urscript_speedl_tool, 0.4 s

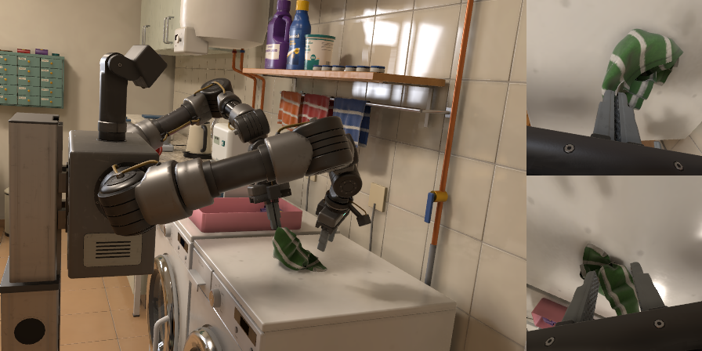R 202 406 1318, -8 91 40, -50 31 -81, 40. L 68 395 1403, 27 96 -10, 91 -21 36, 3. Base. Camera 1375, 2 18 98, 100 -8 0

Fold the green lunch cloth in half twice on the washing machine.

speedl(in_tool([-0.032, -0.034, 0.006, -0.13, 0.21, -0.39]), a=5) # right
rq_move(162) # right
speedl(in_tool([-0.015, -0.087, 0.060, 0.05, -0.06, 0.00]), a=5) # left
rq_move(241) # left
set_base([0.000, 0.000, 0.000])
